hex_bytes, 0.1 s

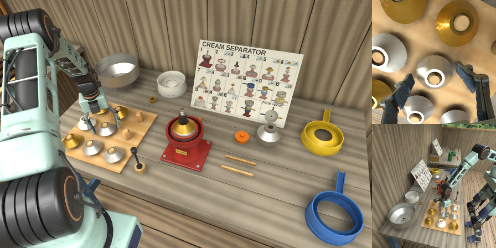R -399 786 732, 0 100 0, 96 0 29, 94. Base. Camera 815, -5 73 68, 100 7 0

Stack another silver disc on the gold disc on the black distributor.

80580080180080080051B800800800
